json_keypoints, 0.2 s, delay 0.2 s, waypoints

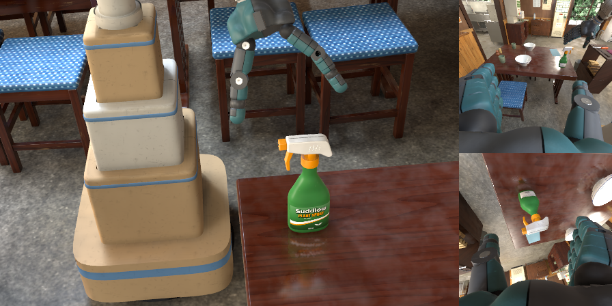R 373 -599 1014, 27 -44 -85, 96 5 28, 156, tips 0 -96 180, 43 93 184, 14 93 184, -14 93 184, -43 93 184. L 655 18 1094, 9 -95 -29, -99 -11 4, 156, tips 0 97 180, 43 -93 183, 14 -93 183, -14 -93 183, -43 -93 183. Camera 259 -1530 1650, 0 77 -63, 100 -5 -6
{"right": {"points": [341.1, -545.9, 1117.1, 288.7, -603.5, 990.1, 458.0, -594.9, 1038.9], "thumb": [0.0, -96.1, 180.5], "index": [42.7, 92.8, 183.9], "middle": [14.2, 92.8, 183.9], "ring": [-14.2, 92.8, 183.9], "little": [-42.7, 92.8, 183.9]}, "left": {"points": [644.2, 132.2, 1129.2, 567.9, 8.1, 1098.3, 743.1, 27.6, 1090.7], "thumb": [0.0, 96.6, 180.2], "index": [42.7, -93.4, 183.4], "middle": [14.2, -93.4, 183.4], "ring": [-14.2, -93.4, 183.4], "little": [-42.7, -93.4, 183.4]}}

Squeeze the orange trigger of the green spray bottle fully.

{"right": {"points": [332.1, -529.6, 1151.6, 278.6, -586.4, 1024.8, 448.3, -578.4, 1072.3], "thumb": [0.0, -96.1, 180.6], "index": [42.7, 93.0, 183.9], "middle": [14.2, 93.1, 183.9], "ring": [-14.2, 93.0, 183.9], "little": [-42.7, 92.8, 184.0]}, "left": {"points": [644.3, 132.0, 1128.9, 568.2, 7.8, 1097.9, 743.3, 27.6, 1090.5]}}
